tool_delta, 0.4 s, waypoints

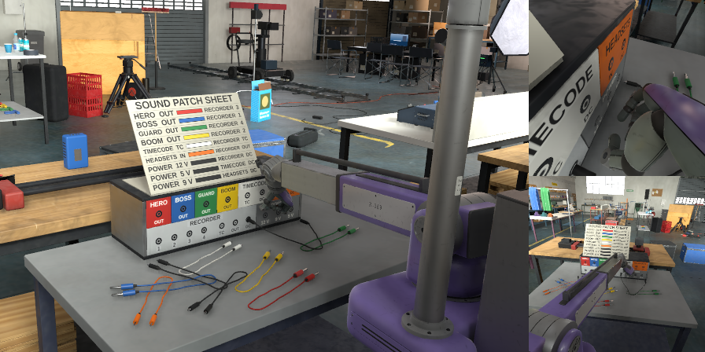R 43 670 1873, -44 86 25, 76 21 62, 7, tips 17 29 104, 18 67 105, 6 36 86, -8 32 79, -18 32 71. Base. Camera 751, 1 28 96, 100 -4 0

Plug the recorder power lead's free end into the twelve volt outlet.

R498665485481505487499t500500501i500500500m500500500r500500500l500500501 B500500500
